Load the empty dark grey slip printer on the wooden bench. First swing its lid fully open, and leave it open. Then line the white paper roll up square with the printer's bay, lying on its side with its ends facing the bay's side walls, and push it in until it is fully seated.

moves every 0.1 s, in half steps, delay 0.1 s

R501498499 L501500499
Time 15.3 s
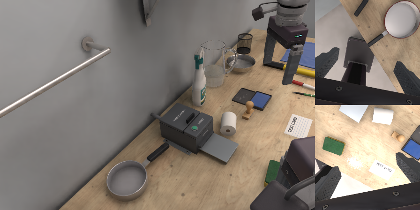C540 R579607406500600500491500600110e604521349 L533583275500600500490500600110e589527248

R496504498501502501500
R487512498500506503496
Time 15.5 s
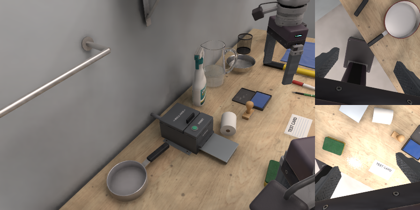C540 R579608406500600500491500600110e604521350 L533583275500600500490500600110e589527248

R479520497501510504500 L502498496
R470526500502512506493
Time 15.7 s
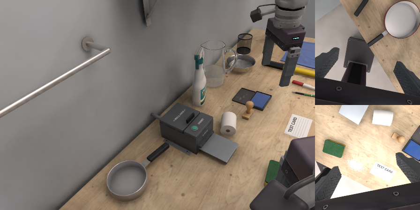C540 R577610406499600500495500600106e603522350 L533583275500600500490500600110e589527248

R460528500502514506500
R452530503504516507496
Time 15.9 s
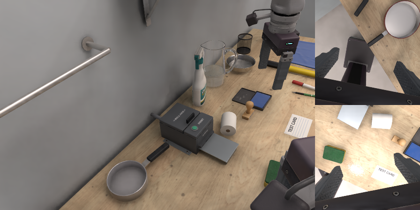C540 R571614406496600502502499600099e601522352 L533583275500600500490500600110e589527248

R445532504502516509500
R440536505502518509496
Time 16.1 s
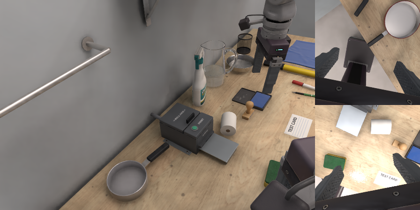C540 R566617406494600502506498600099e599524354 L533583275500600500490500600110e589527248

R433536506504520510500
R426536507505520512496
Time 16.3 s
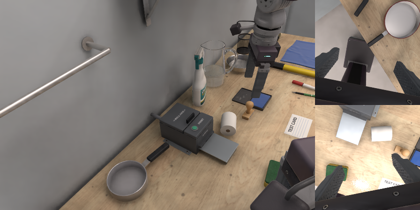C540 R557622408491599504516497599091e596526356 L533583275500600500490500600110e589527248

R423536510505522512500
R421536511503522513496
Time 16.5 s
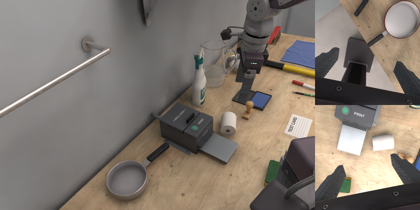C540 R551626409488599506522497597091e591528358 L533583275500600500490500600110e589527248

R421534511503522513500
R424532511505522512496
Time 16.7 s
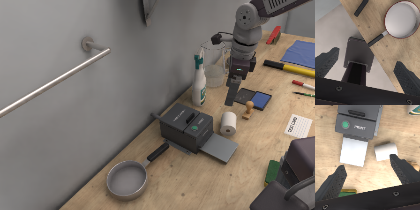C540 R540631410484598509532497595083e587532360 L533583275500600500490500600110e589527248

R427530511505522512500
R431530510503522513497
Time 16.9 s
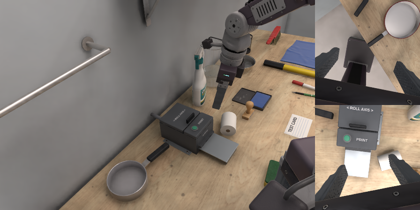C540 R534634411483598511538496592083e583535362 L533583275500600500490500600110e589527248

R439528509503522513500
R448526511505520512497
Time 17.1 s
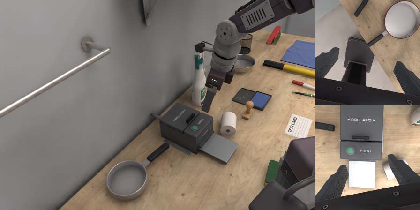C540 R527637413480597513546497589080e579539363 L533583275500600500490500600110e589527248

R457524512504518510500
R464522511504518510497
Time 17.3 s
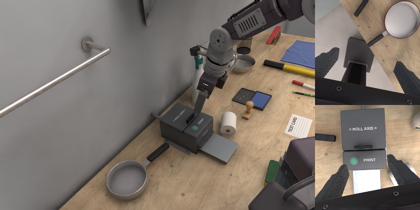C540 R522640414478596516552498585077e576542364 L533583275500600500490500600110e589527248

R473520508502516509500
R481518506502514509500
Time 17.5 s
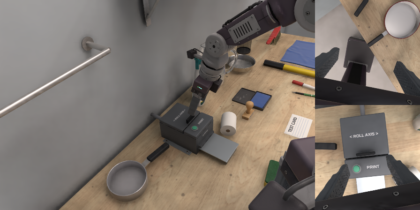C540 R518643415476595518557499582074e574544365 L533583275500600500490500600110e589527248

R488514505504512507500
R494510502502510506500
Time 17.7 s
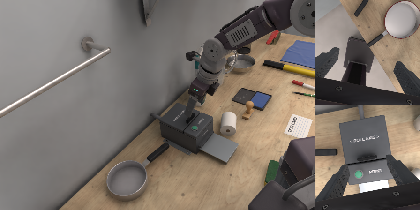C540 R517645416474595520561500579074e573545365 L533583275500600500490500600110e589527248

R497504500501506504500
hold
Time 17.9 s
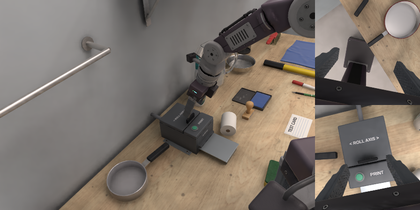C540 R516646416473594521563500577074e573545365 L533583275500600500490500600110e589527248

hold
hold
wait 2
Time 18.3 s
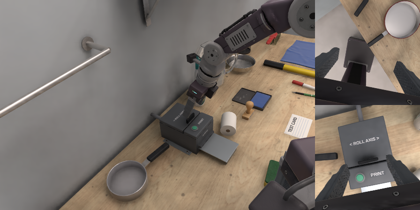C540 R516646416473594521563500577074e573545365 L533583275500600500490500600110e589527248

R504496496
hold
hold
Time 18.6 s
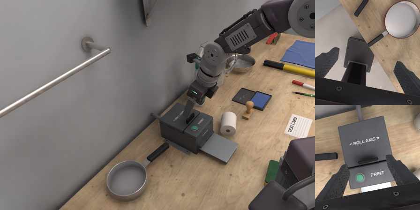C540 R516646416473594521563500577074e573545365 L533583275500600500490500600110e589527248

hold
R500504500500500500497
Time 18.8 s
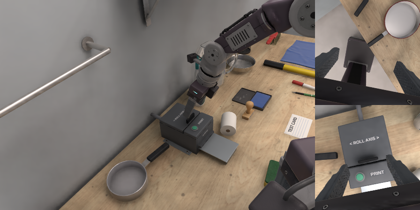C540 R516645416473594521563500577074e573545365 L533583275500600500490500600110e589527248

R499510501500500500495
R497518503
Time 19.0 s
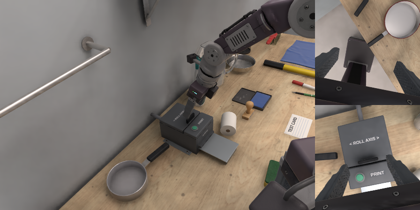C540 R516647416474594521563500577069e572546365 L533583275500600500490500600110e589527248

R496522501500500500497
R494524502
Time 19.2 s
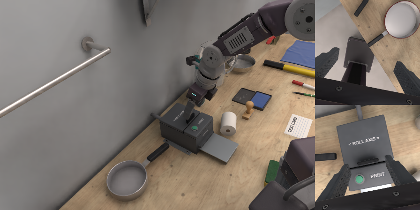C540 R515649417474594521563500577066e571548366 L533583275500600500490500600110e589527248

R494526502501500501497
R496526504
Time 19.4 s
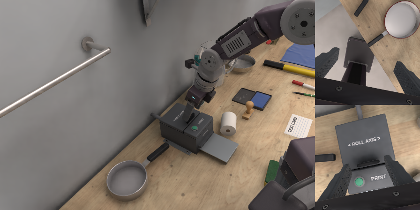C540 R514653417473594521563500577063e570550367 L533583275500600500490500600110e589527248

R496524504
R497520503
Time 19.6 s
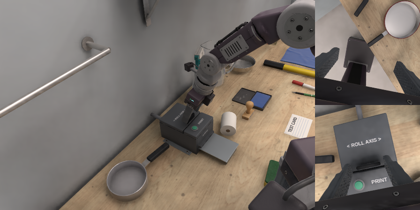C540 R514656418473594521563500577063e569553368 L533583275500600500490500600110e589527248

R499514501
R500506500
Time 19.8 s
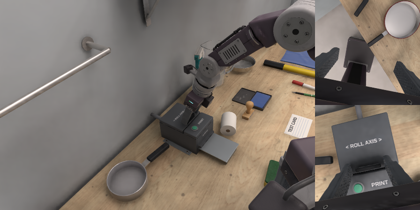C540 R513658418473594521563500577063e569554369 L533583275500600500490500600110e589527248

hold
hold
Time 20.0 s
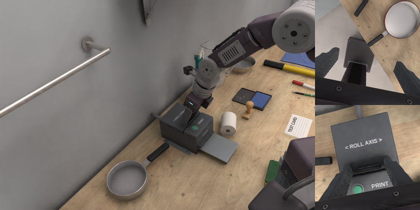C540 R513658418473594522563500577063e568555369 L533583275500600500490500600110e589527248

R503496497500500500497
hold
hold
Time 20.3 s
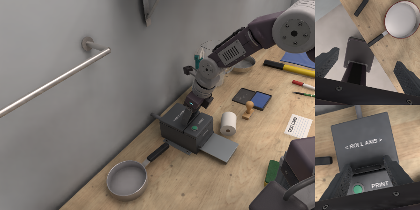C540 R513658418473594521563500577060e568555369 L533583275500600500490500600110e589527248

R501498499500500500497
hold
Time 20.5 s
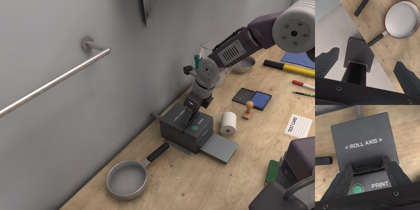C540 R513658418473594521563500577057e568555369 L533583275500600500490500600110e589527248

R503498497500500500497
hold
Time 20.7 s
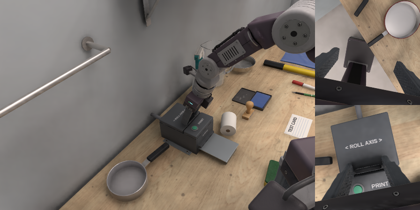C540 R513658418473594521563500577054e568555369 L533583275500600500490500600110e589527248

R501496499500500500497
hold
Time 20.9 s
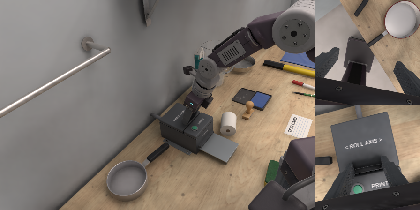C540 R513658418473594521563500577051e568555369 L533583275500600500490500600110e589527248

R503498497500500500497
hold
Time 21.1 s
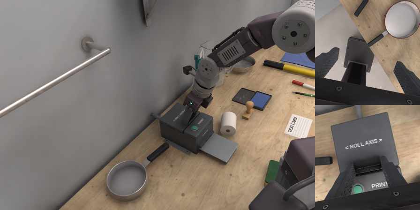C540 R513658418474594521563500577050e568555369 L533583275500600500490500600110e589527248

R502498496500500500497
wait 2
R501496499
R501492499
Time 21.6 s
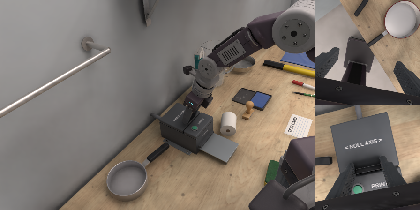C540 R513658418474594521563500577050e568555369 L533583275500600500490500600110e589527248

R500488500
R497484500501500501500
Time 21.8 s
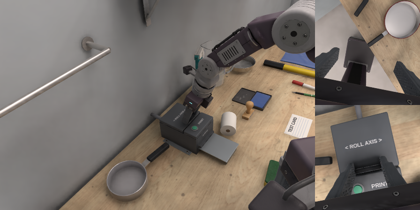C540 R513657418474594521563500577050e568555369 L533583275500600500490500600110e589527248

R497482500
R497482500
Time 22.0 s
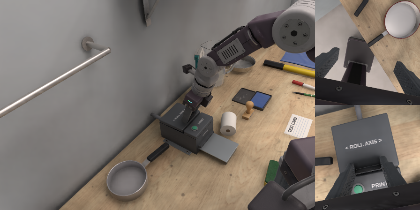C540 R513656419474594521564500577050e569554368 L533583275500600500490500600110e589527248

R496482501501500501500
R496482501
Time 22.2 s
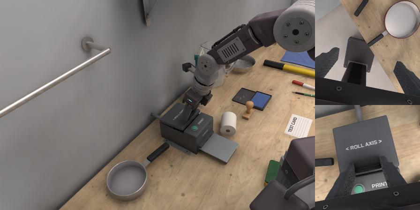C540 R512654419474594522564500577050e569553368 L533583275500600500490500600110e589527248

R494480502
R493480504
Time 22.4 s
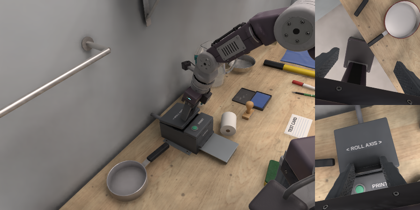C540 R512653419474594522564500577050e569553368 L533583275500600500490500600110e589527248

R493482504
R491482505503500503500
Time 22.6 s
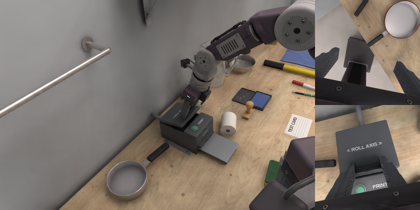C540 R511651420474594521564500577050e569553368 L533583275500600500490500600110e589527248

R490482506
R490482506
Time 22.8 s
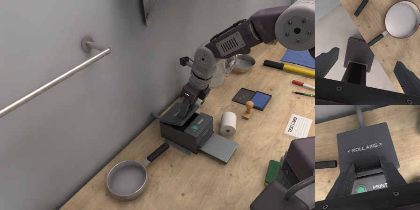C540 R510649421473594522564500577050e569553368 L533583275500600500490500600110e589527248

R488484508
R488484508
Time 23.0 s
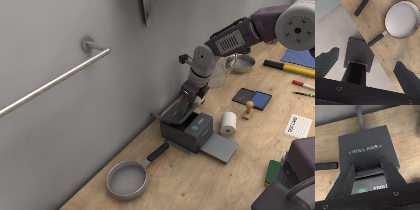C540 R510648421473594522563500577050e569553368 L533583275500600500490500600110e589527248

R488486508503500503500
R488488508504500504500
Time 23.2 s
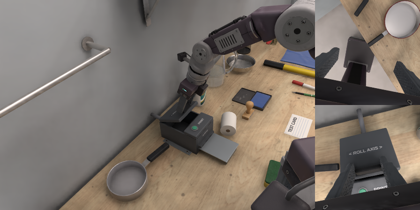C540 R509646422473594522564500577050e569553368 L533583275500600500490500600110e589527248

R490488506504500504500
R490490506504500504500
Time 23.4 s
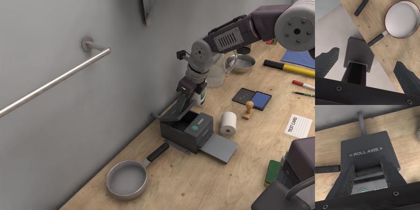C540 R508645423472593523563500577050e569553368 L533583275500600500490500600110e589527248

R490490506
R490492506503500503500
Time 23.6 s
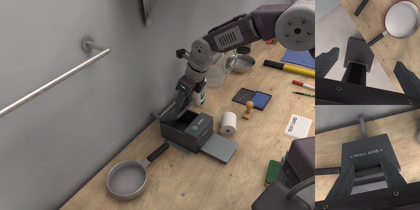C540 R507643424471593524563500577050e569553368 L533583275500600500490500600110e589527248

R491494505503500503500
R494496502503500503500
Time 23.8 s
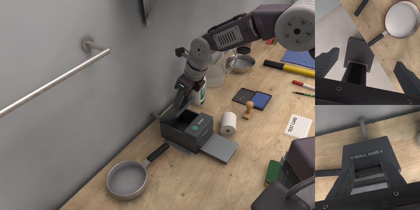C540 R506643424471593524564500577050e569553368 L533583275500600500490500600110e589527248

hold
R497500500
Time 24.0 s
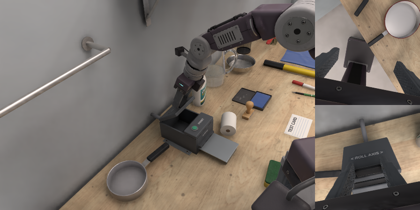C540 R506642425470592525564500577050e569553368 L533583275500600500490500600110e589527248

hold
hold
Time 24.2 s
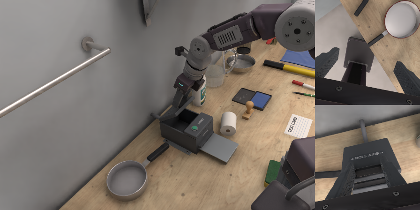C540 R506642425470592525564500577050e569553368 L533583275500600500490500600110e589527248

R500496500
R500492500501500501500
R497488503503500503500
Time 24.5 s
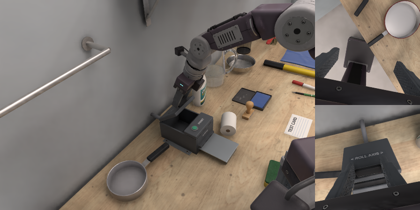C540 R505642425470592525564500577050e569553368 L533583275500600500490500600110e589527248

R494488502
R493488504
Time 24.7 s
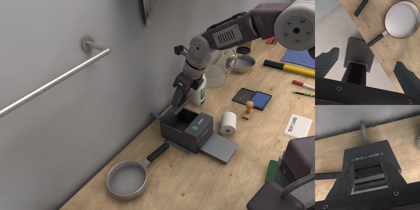C540 R504641426469592525564500577050e569553368 L532583275500600500490500600110e589527248

R491486505503500503500
R488486508
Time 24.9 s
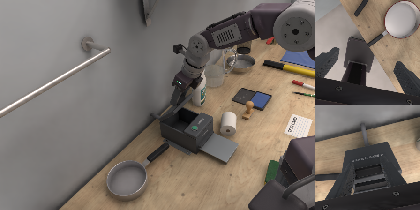C540 R503640426469591526564500577050e568554368 L533583275500600500490500600110e589527248

R487488509503500503500
R487488509
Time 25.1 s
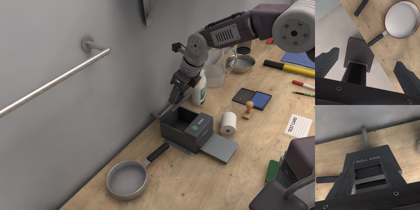C540 R502639428468591526564500577050e568555369 L533583275500600500490500600110e589527248

R488490511503500503500
R487490512504500504500
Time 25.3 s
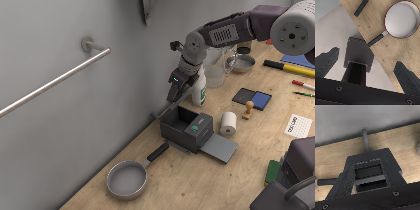C540 R500638429468591526564500577050e567557369 L533583275500600500490500600110e589527248

R484492512505500506500
R484494512505500506500
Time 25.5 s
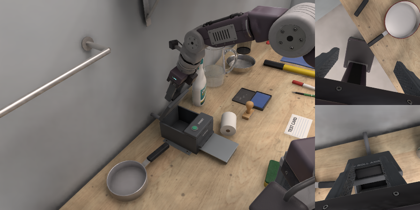C540 R499637430466590528564500577050e567558369 L533583275500600500490500600110e589527248

R487496512504500507500
R487496512505500506500
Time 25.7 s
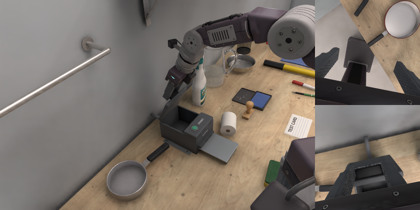C540 R497637432464589529564500577050e567559370 L533583275500600500490500600110e589527248

R485496513505500506500
R487498512505500506500
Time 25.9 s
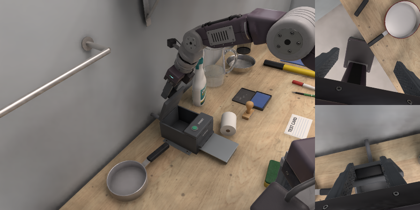C540 R495636433463588531564500577050e566560370 L533583275500600500490500600110e589527248

R490500509
R491500508504500504500
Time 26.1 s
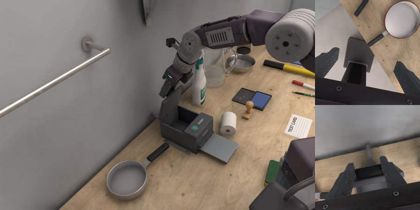C540 R494636434461587532564500577050e566561370 L533583275500600500490500600110e589527248

R491502508504500504500
R493502507504500504500
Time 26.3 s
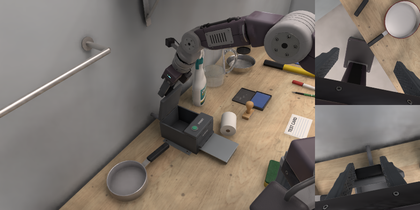C540 R492636435460585533564500577050e566562371 L533583275500600500490500600110e589527248

R494502505
R499502501501500501500
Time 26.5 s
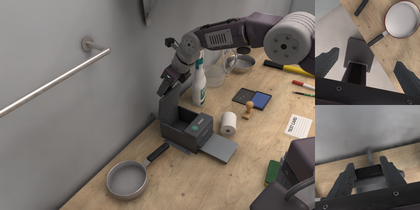C540 R492636436459585534564500577050e565563371 L533583275500600500490500600110e589527248

hold
R501502499
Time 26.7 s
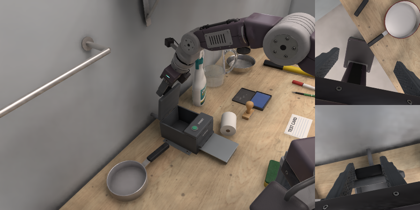C540 R492636436459585534564500577050e565562371 L533583275500600500490500600110e589527248

hold
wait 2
R500498500
